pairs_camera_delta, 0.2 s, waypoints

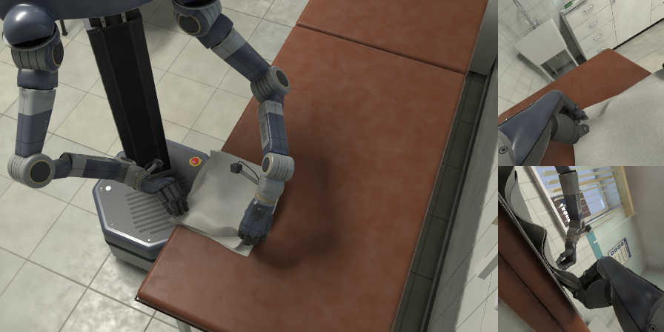R -192 124 1560, 59 81 -6, 54 -44 -72, 0, tips 15 39 125, 21 53 126, 3 47 125, -13 47 122, -28 49 110. L -9 192 1508, -13 53 84, 37 -76 53, 0, tips 15 -37 125, 22 -53 126, 3 -51 126, -13 -48 122, -28 -49 110. Camera 2073, 0 -57 -82

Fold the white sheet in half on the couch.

R: position x=-1 y=-6 z=-9 rotation rx=+0.0 ry=+0.0 rz=+0.1 thumb thumb_x=+1 thumb_y=+4 thumb_z=-3 index index_x=+0 index_y=+2 index_z=-1 middle middle_x=+1 middle_y=+11 middle_z=+1 ring ring_x=+0 ring_y=+10 ring_z=+0 little little_x=-1 little_y=+11 little_z=+1 | L: position x=-1 y=-1 z=-3 rotation rx=-0.1 ry=+0.1 rz=+0.0 thumb thumb_x=+0 thumb_y=-1 thumb_z=-2 index index_x=-1 index_y=-6 index_z=+0 middle middle_x=+1 middle_y=-11 middle_z=+0 ring ring_x=-1 ring_y=-15 ring_z=+0 little little_x=-2 little_y=-15 little_z=+1
